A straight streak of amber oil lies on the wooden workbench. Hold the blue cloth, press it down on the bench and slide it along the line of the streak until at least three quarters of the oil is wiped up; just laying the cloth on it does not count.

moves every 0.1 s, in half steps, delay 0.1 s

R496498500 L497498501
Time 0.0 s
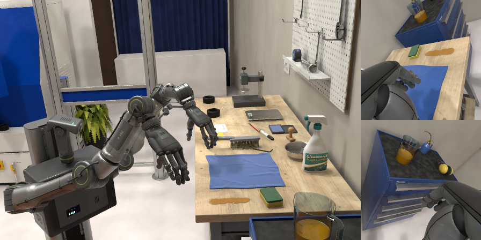C521 R485652522500600500569500427114t518487647i525624648m505625649r485625645l467623622e408659539 L511676633500600500431500573114t518513647i525376648m505376649r485375645l467377622e463645729

R496496500 L497494501
R496488500e501488503 L497488501e503490499
R496476500e501478503 L496476500e503478499
R496462500e501464503 L496464500e504466500
R496452500e501452503 L496452500e501454498
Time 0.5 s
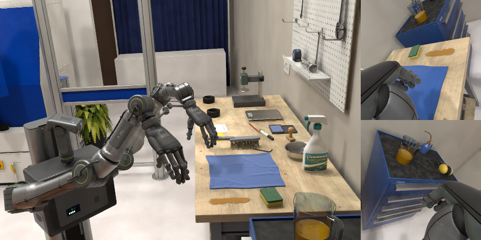C521 R485650522500600500569500427114t518487647i525624648m505625649r485625645l467623622e408658539 L511674633500600500431500573114t518513647i525376648m505376649r485375645l467377622e463643729

R496442500e497440507 L497440501e495442496
R496434500e495428511 L497432501e490432493
R496436500e496434509 L497436501e494436495
R496440500e499440506 L496440500e499442497
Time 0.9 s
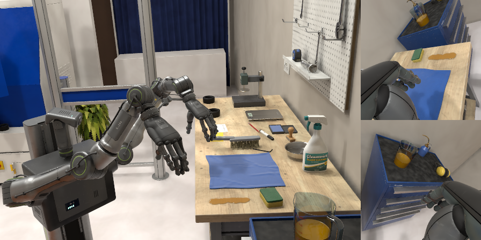C521 R485641522500600500569500427114t518487647i525624648m505625649r485625645l467623622e407648540 L511665634500600500431500573114t518513647i525376648m505376649r485375645l467377622e462634729

R497444501e500442504 L497442501e501444498
R497446501e501446503 L498446499e503448499
R497446501e500444504 L497444501e501446498
R495446502e501448503 L496446500e503448499
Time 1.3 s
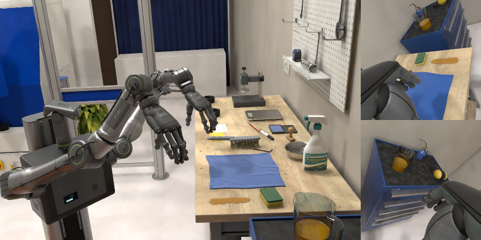C521 R485630522500600500569500427114t518487647i525624648m505625649r485625645l467623622e407636540 L511654633500600500431500573114t518513647i525376648m505376649r485375645l467377622e461622729

R496446500e501446503 L496444500e503446499
R496444500e501444503 L496444500e504446497
R496446500e501446503 L497446501e505448498
R496446500e501446503 L497444501e504448497
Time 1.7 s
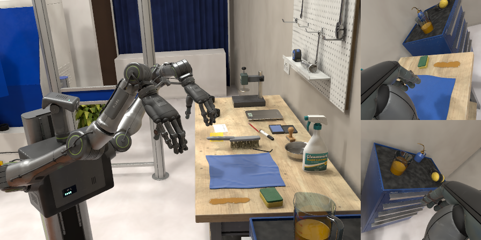C521 R485622522500600500569500427114t518487647i525624648m505625649r485625645l467623622e407629540 L511646633500600500431500573114t518513647i525376648m505376649r485375645l467377622e461615729

R496444500e501446503 L497444501e504446497
R496442500e500440504 L496440500e501442498
R496442500e501442503 L496442500e504444497
R496440500e500440504 L496440500e502442496
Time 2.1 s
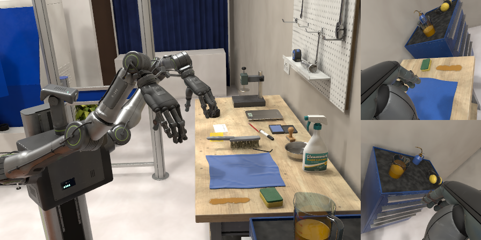C521 R485612522500600500569500427114t518487647i525624648m505625649r485625645l467623622e407618540 L511636633500600500431500573114t518513647i525376648m505376649r485375645l467377622e461603729

R496440500e500440504 L496442500e502442496
R496444500e501444503 L497442501e504444497
R495444502e501446503 L497444501e505446498
R495450502e504452500 L497448501e511452501
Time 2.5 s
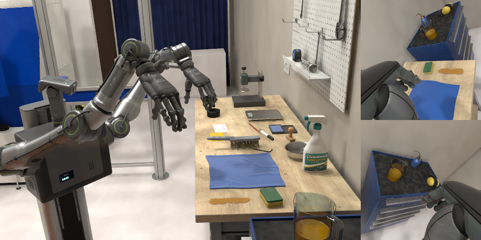C521 R485603522500600500569500427114t518487647i525624648m505625649r485625645l467623622e407610540 L511628633500600500431500573114t518513647i525376648m505376649r485375645l467377622e461596729

R496458500e506462496 L496458500e516462503
R496470500e505474498 L496470500e514474502
L496482500
hold
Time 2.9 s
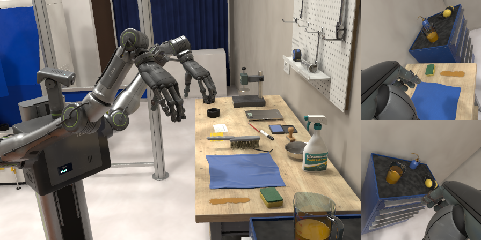C521 R485596522500600500569500427114t518487647i525624648m505625649r485625645l467623622e408604539 L511620633500600500431500572114t518513647i525376648m505376649r485375645l467377622e463589729

hold
hold
hold
hold
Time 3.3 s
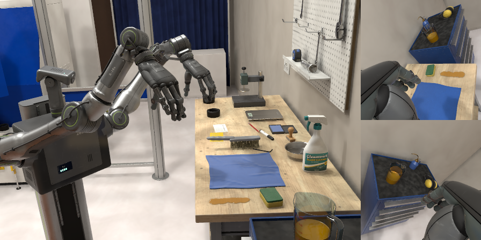C521 R485596522500600500569500427114t518487647i525624648m505625649r485625645l467623622e408603539 L511620633500600500431500573114t518513647i525376648m505376649r485375645l467377622e463588729

hold
R496492500 L497492501
R496484500e500484504 L497484501e504486497
R494472499e501472503 L496472500e504474497
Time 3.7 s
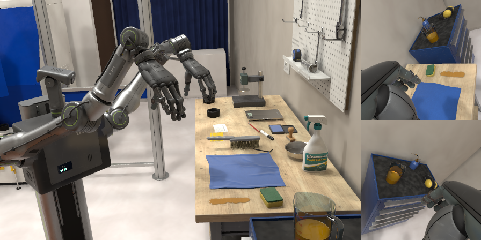C521 R485595522500600500569500427114t518487647i525624648m505625649r485625645l467623622e408603539 L511619633500600500431500573114t518513647i525376648m505376649r485375645l467377622e463588729

R493458501e502460501 L496458500e505462498
R495448502e500448504 L496448500e501450498
R496438500e496434509 L496436500e495438496
R496432500e494424513 L495430502e490430493
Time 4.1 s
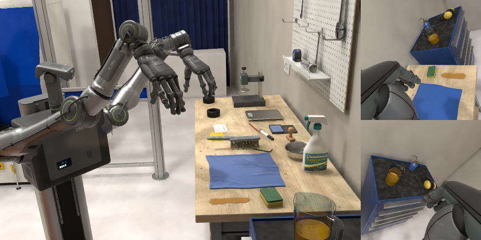C521 R485589522500600500569500427114t518487647i525624648m505625649r485625645l467623622e408597539 L511614633500600500431500573114t518513647i525376648m505376649r485375645l467377622e462582729

R496434500e496430509 L495434502e492434494
R495438502e498438508 L496440500e498442495
R496444500e500444504 L497444501e504446497
R496444500e500444504 L498444499e504446497
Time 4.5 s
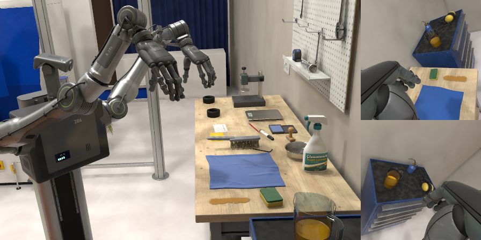C521 R485579522500600500569500427114t518487647i525624648m505625649r485625645l467623622e407586540 L511603634500600500431500573114t518513647i525376648m505376649r485375645l467377622e461571729

R496444500e500442504 L497442501e502444496
R493446501e501446503 L496444500e504446497
R493444501e500444504 L495444502e502446496
R494446499e500446504 L496446500e504448497
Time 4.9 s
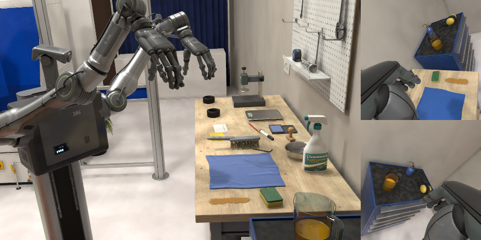C521 R485569522500600500569500427114t518487647i525624648m505625649r485625645l467623622e407577540 L511594633500600500431500573114t518513647i525376648m505376649r485375645l467377622e461562729

R496446500e499442506 L496444500e502446496
R496448500e501446503 L496446500e504448497
R496448500e501446503 L496446500e505448498
R495444502e500444504 L496444500e504446497
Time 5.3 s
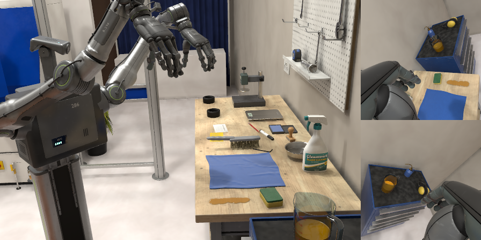C521 R485561522500600500569500427114t518487647i525624648m505625649r485625645l467623622e407568540 L511585633500600500431500573114t518513647i525376648m505376649r485375645l467377622e461553729

R495442502e499440506 L496442500e502444496
R495442502e499440506 L496442500e502444496
R494444499e500444504 L495444502e504446497
R494444499e500444504 L495444502e504446497
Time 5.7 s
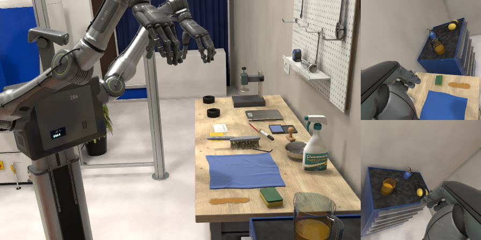C521 R485551522500600500569500427114t518487647i525624648m505625649r485625645l467623622e407559540 L511575633500600500431500573114t518513647i525376648m505376649r485375645l467377622e461544729

R494446499e501446503 L497446501e504448497
R496450500e504452502 L497450501e507452499
R496460500e506464496 L496460500e516464503
R496472500e505476498 L496472500e514476502
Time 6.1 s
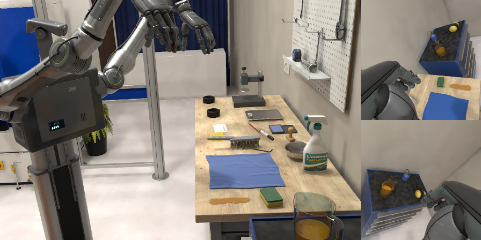C521 R485542522500600500569500427114t518487647i525624648m505625649r485625645l467623622e407550540 L511567633500600500431500573114t518513647i525376648m505376649r485375645l467377622e461535729

L496484500
hold
hold
hold
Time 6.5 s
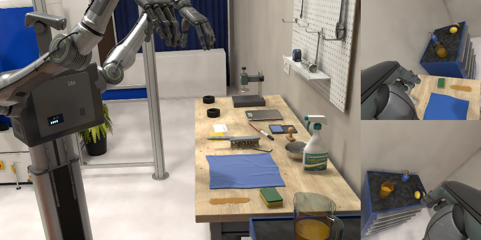C521 R485539522500600500569500427114t518487647i525624648m505625649r485625645l467623622e408547539 L511564633500600500431500573114t518513647i525376648m505376649r485375645l467377622e463532730

L509510504t500498501i500502501m500502500r500502500l500501501
R493498501 L529528505501498498500t500495501i500505501m500506500r500505500l500504502
L557554507502496496500t500493501i500506501m500509500r500509500l500506503
L576572507502494496500t500493500i500505500m500505500r500505500l500507503
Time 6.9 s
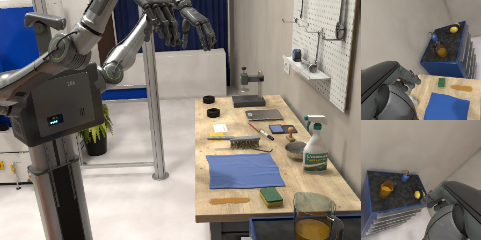C521 R484539522500600500569500427114t518487647i525624648m505625649r485625645l467623622e408547539 L513565634500600500431500572114t518510648i525379649m505378649r485377645l467379623e465535730

L586588505503492495500t500495500i500504500m500505500r500505500
L585594503503492495500t500496500i500503500m500504500r500504500
L576592498503492495500i500501500m500501500
L566584496501492494500t500491501i500503500m500502500
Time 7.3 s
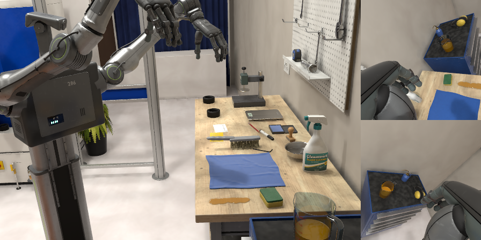C521 R485539522500600500569500427114t518487647i525624648m505625649r485625645l467623622e408547539 L528579634502600501428501570099t518503648i525385650m505386649r485385645l467386626e478548729

L560578495501490494500t499500500i500501500m500501500
L555578495501490494500t500497500
L555582495500490496500t500504499i500500499
L553582492498490495500i500501500
